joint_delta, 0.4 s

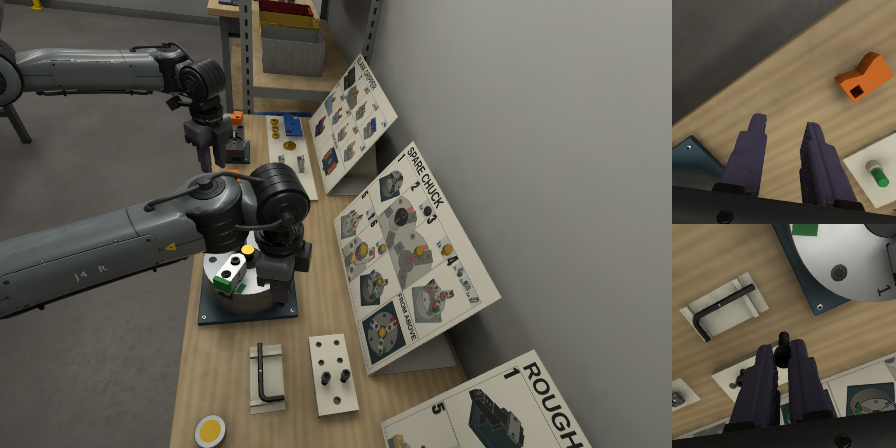R joints 3 2 -26 95 10 -94 30, 432 -102 160, 7 -2 -100, 24 97 0, 13. L joints -19 -11 24 113 -58 -92 -11, 276 278 132, 0 0 -100, 67 74 0, 30. Torso joints 699. Base. Camera 404 -433 663, 20 68 -70, 98 -13 15

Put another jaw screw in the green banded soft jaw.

R473564335611588440701487 L500501499500500500501500 B500500500
